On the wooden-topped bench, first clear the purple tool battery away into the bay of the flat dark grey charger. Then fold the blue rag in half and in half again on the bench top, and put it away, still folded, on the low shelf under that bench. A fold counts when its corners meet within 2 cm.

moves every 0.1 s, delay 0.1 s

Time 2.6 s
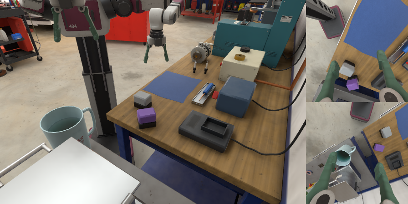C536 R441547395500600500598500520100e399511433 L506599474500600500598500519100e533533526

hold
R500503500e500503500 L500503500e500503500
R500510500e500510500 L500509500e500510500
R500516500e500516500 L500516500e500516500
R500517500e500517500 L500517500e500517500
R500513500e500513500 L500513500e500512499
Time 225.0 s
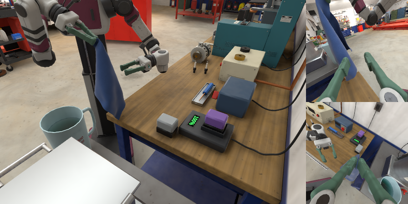C536 R448555418580558484482498402002e383578437 L466598446414511451450500587040e501596531

hold
hold
hold
hold
hold
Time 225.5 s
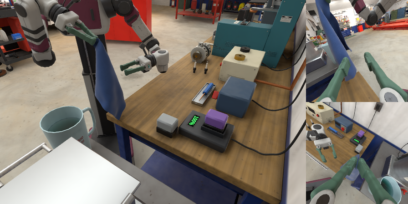C536 R448555418580558484482498402002e383578437 L466598446414511451450500587040e501596531

hold
hold
hold
hold
hold
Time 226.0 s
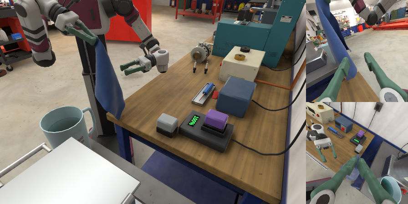C536 R448555418580558484482498402002e383578437 L466598446414511451450500587040e501596531

hold
hold
hold
hold
hold
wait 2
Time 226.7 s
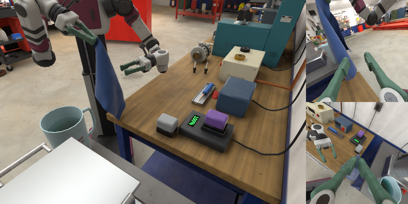C536 R448555418580558484482498402002e383578437 L466598446414511451450500587040e501596531

hold
L497502498500497501490
L494503497499494501500
L491503496499492501500
L490504494499491501500
L489505494499489501500
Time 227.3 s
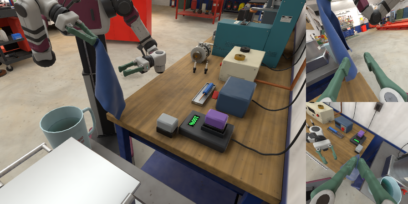C536 R448555418580558484482498402002e383578437 L463599444419509442442500582031e494599535

L488506493499488501500
L489505494499489501500
L490504495499490501500
L491504495499491501500
L493504496499493501500
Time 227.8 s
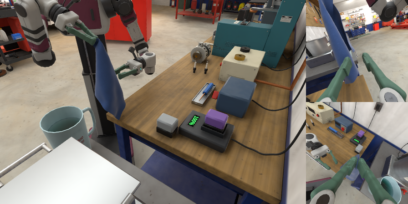C536 R448555418580558484482498402002e383578437 L457602441432506427426500568030e479603539

L496502498
hold
hold
hold
hold
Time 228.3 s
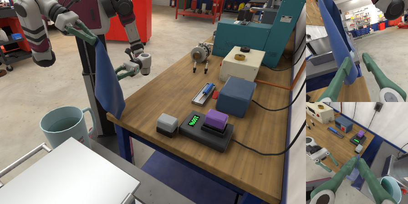C536 R448555418580558484482498402002e383578437 L455603440436505424424500564030e476604540

hold
hold
hold
hold
hold
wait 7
